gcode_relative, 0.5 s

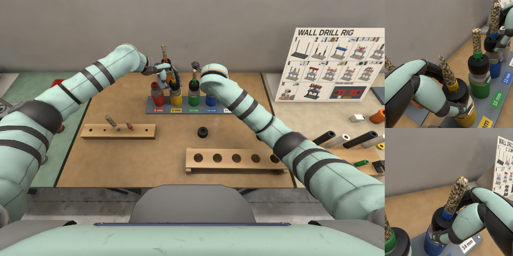R 573 -89 927, 39 26 -88, 56 -83 1, 42, tips 12 11 105, 20 65 106, 5 66 105. L 578 79 926, -22 -41 -89, -89 46 1, 43, tips 13 -10 104, 20 -65 106, 5 -65 105. Base. Head 0 56. Camera 107 1 1395, 48 0 -87, 0 -100 0

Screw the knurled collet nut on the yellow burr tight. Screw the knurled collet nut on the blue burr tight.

T1 G91 G1 X1.1 Y-0.7 Z-1.2 A0.3 B0.6 C53.4 S52.7
T1 M100 (thumb) 1.4 -3.0 0.1
T1 M100 (index) 0.0 4.8 0.1
T1 M100 (middle) 0.4 4.1 0.1
T2 G91 G1 X-2.6 Y-0.9 Z0.4 A-0.1 B0.1 C55.2 S52.2
T2 M100 (thumb) -0.8 2.4 0.1
T2 M100 (index) 0.3 -5.2 0.1
T2 M100 (middle) 0.0 -3.5 0.1
